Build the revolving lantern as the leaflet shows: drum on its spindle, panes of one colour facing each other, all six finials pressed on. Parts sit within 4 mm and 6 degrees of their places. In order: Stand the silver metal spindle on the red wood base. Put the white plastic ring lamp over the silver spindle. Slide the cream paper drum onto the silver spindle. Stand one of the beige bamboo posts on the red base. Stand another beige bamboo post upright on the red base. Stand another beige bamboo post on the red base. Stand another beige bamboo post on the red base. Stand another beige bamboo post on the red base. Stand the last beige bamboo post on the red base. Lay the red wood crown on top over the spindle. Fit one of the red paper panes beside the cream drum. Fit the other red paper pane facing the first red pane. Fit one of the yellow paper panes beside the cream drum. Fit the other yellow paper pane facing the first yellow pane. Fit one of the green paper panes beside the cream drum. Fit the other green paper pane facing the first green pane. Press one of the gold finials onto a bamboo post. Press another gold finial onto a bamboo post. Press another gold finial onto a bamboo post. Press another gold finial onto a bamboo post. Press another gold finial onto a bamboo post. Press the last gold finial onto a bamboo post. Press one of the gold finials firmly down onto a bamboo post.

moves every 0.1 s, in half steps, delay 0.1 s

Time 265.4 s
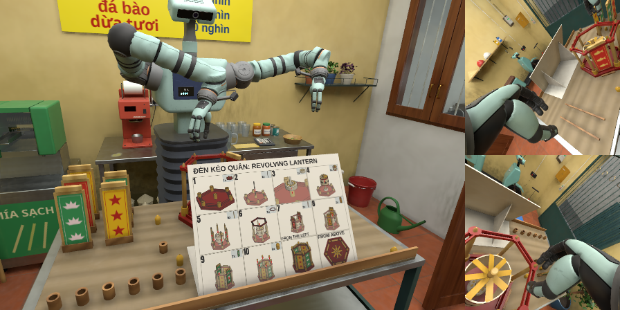C519 R472559457500600497458497409033t513517604i518562605m504562605e412489466 L578540508500600500512500599029t512481604i517440606m503440605e581497604

R415498470500478500500
R415494470501478502500e394502506
R415494470500478503500
R415496470498478501500
R415496470500478500500
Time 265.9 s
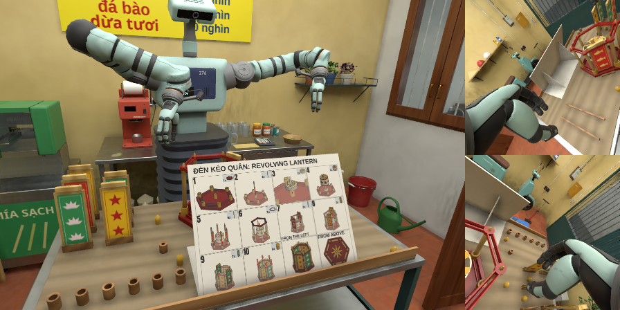C519 R450559448500600497479497402033t513517604i518562605m504562605e382488468 L578541508500600500512500599029t512481604i517440606m503440605e581498604

R414496472500478500500
R414496472498478501500
R415498470498478501500
R415498470500478500500
R413498471500478500500
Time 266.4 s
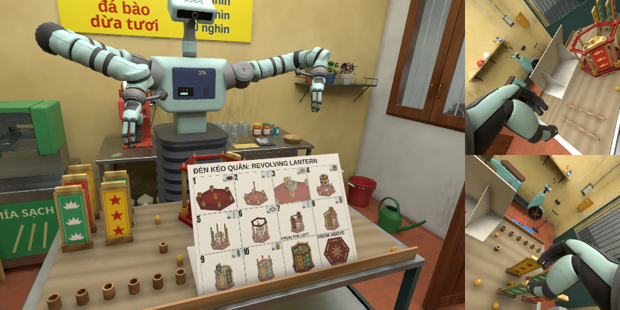C519 R426559439500600496501496400033t513517604i518562605m504562605e355491482 L578540508500600500512500599029t512481604i517440606m503440605e581498604

R412498469497478500500
R414496468497478500500
R416498469500478500500
R420502471500478500500
R431512475497482500500
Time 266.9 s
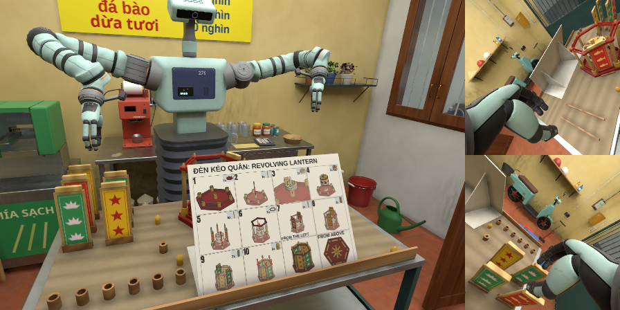C519 R403559429501600496522496403033t513517604i518562605m504562605e341492498 L577540508500600500512500599029t512481604i517440606m503440605e581498604

R446524482497486500500
R467538489500490500500
R487546495
R496542501
R501532504
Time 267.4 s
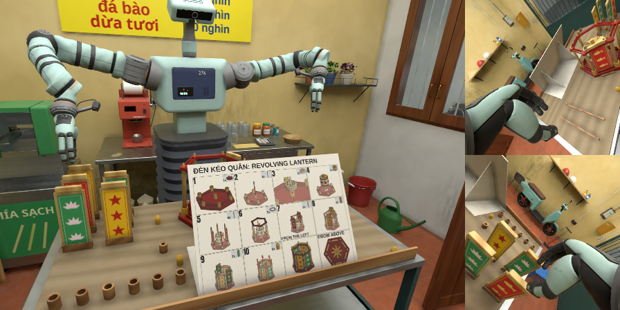C519 R393570425502600496532495405033t513517604i518562605m504562605e340495498 L577541508500600500512500599029t512481604i517440606m503440605e581498604

R501516504
hold
hold
hold
R501498502
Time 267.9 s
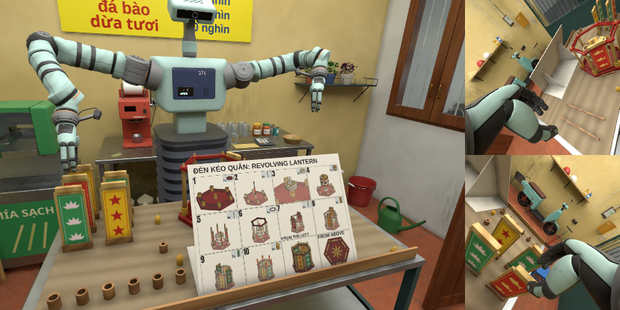C519 R393573425502600495532495405033t513517604i518562605m504562605e340495497 L577540508500600500512500599029t512481604i517440606m503440605e581498604

R501500502m500499500
R498502501
R498506501t500501500i499499500m499500500
R498508501497502500500t500505500i499496500m500499500
R498508501t500500501i500499500m499500500
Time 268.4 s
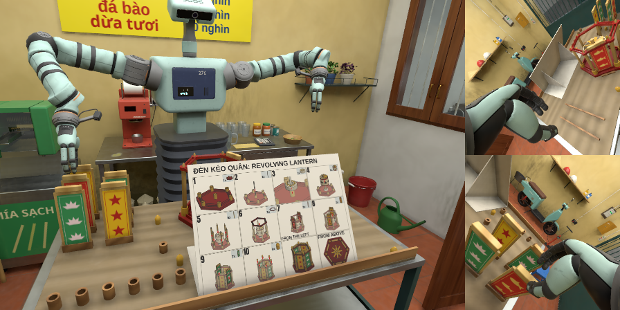C519 R393574425502600495531495405032t513517604i518561605m503562605e341496496 L578541508500600500512500599029t512481604i517440606m503440605e581498604

R500508503t500504500i500497500m500498500
R498508504497500500500t500501500i500499500m500499500
R498508504t500505499i500496499m500498500
R500506503t500499500i500501500
R498506501499502498500t500499500i500501500
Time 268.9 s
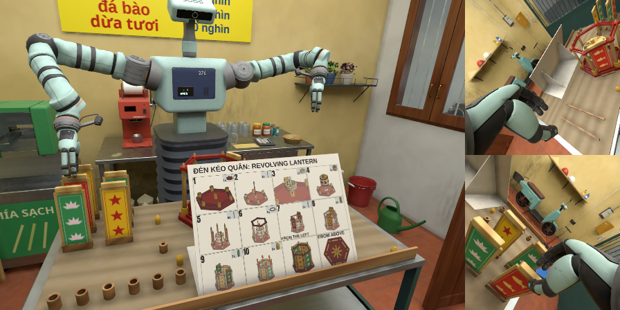C519 R393578425502600493531493405025t513521604i518557605m503560605e341497496 L577541508500600500512500599029t512481604i517440606m503440605e581498604

R497508502
R498508504498500501500
R500502503498500501500
hold
R500498503
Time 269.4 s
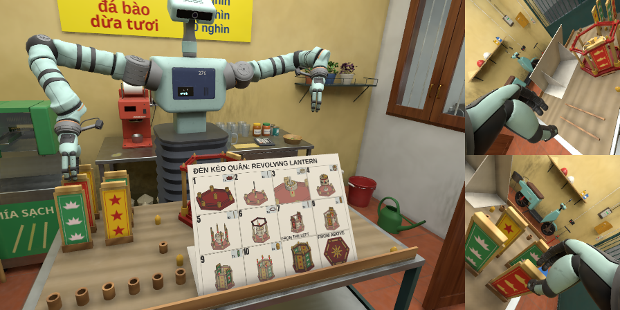C519 R393580425502600492530492405027t513520604i518559605m503559605e341498495 L577541508500600500512500599029t512481604i517440606m503440605e581498604

hold
Rt500501500i500498500m500498500
Rt500504500i500495500m500496500
Rm500496500
Rt500504500i500495500m500495500
Rt500503500i500495500m500495500
Rt500503500i500495500m500495500
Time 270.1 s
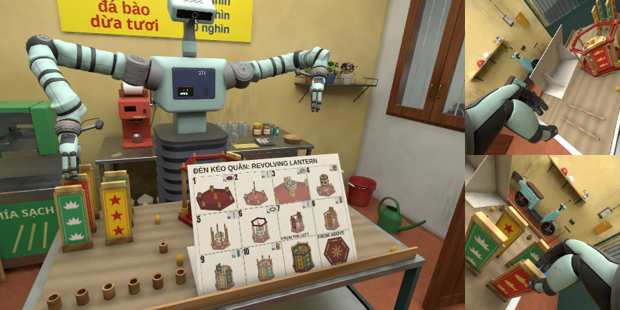C519 R393580425502600492530492405018t513524604i518553605m503554605e341498495 L577541508500600500512500599029t512481604i517440606m503440605e581498604

Rt500503500i500495500m500495500
Rt500503500i500495500m500495500
Rt500504500i500495500m500495500
Rt500499500i500499500m500497500
Rt500504499i500497499m500500499
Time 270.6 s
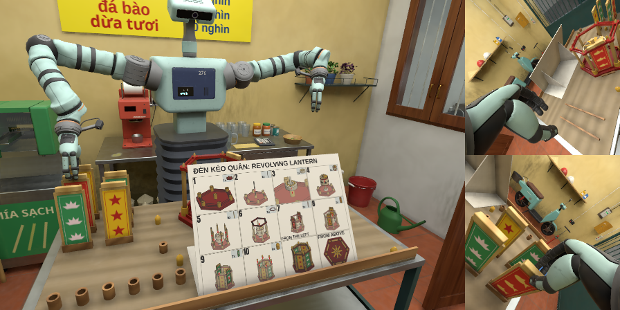C519 R393580425502600492530492405009t513526605i518548606m503548606e341498495 L577541508500600500512500599029t512481604i517440606m503440605e581498604

Rt501508498i500495498m501499499
Rt501512496i500493497m501498498
hold
Rt501511497i499492497m500496498
hold
hold
Rm500496499
hold
R500496503
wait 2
R501484502
R502470503
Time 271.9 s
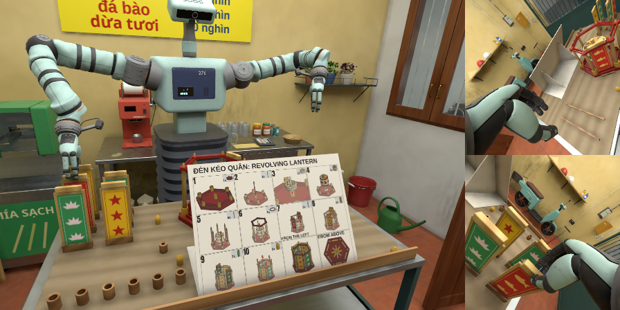C519 R393579425502600492530492405008t513527604i518547605m503548605e341497495 L577541508500600500512500599029t512481604i517440606m503440605e581498604

R502460503
R503450500503500500500
R504436499503502500500
R504426499503502500500
R503420498503502500500
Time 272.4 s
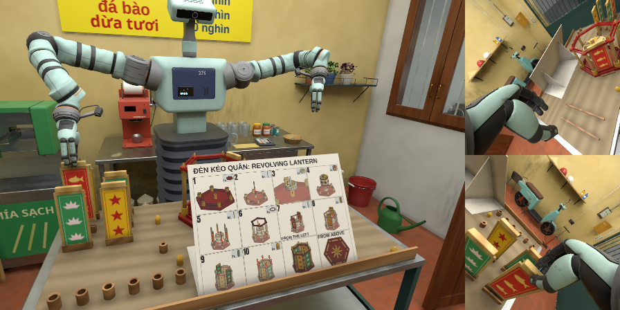C519 R394564425502600494529494405008t513527604i518547605m503548605e339494500 L577541508500600500512500599029t512481604i517440606m503440605e581498604

R502418496503504500500
R500420497
R502422496501504502500
R502422496
R505422497503504500500
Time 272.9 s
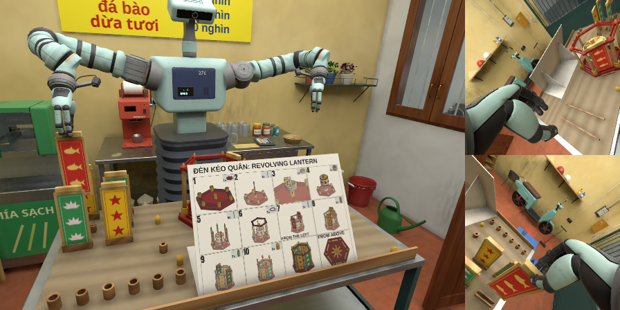C519 R395544423501600495526495404008t513527604i518547605m504548605e339491502 L577541508500600500512500599029t512481604i517440606m503440605e581498604

R509428499503506500500
R517438503500508500500
R532454507500514500500e517484483
R549468510500518500500
R560480512500522500500
